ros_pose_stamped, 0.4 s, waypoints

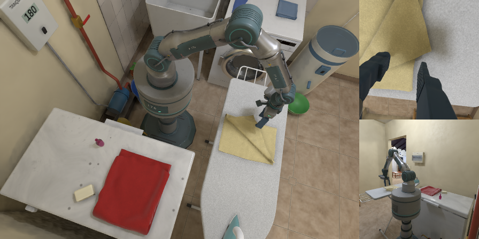R 52 589 107, 0 0 -100, -99 15 -1, 57. Camera 620 270 1092, -38 -10 -92, -31 95 2
pose: {position: {x: 0.0518, y: 0.5893, z: 0.1066}, orientation: {x: -0.652, y: 0.758, z: -0.003, w: 0.001}}
gripper: {position: 0.0569}

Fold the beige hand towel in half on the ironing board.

pose: {position: {x: 0.0091, y: 0.5672, z: 0.0997}, orientation: {x: -0.634, y: 0.773, z: -0.004, w: -0.003}}
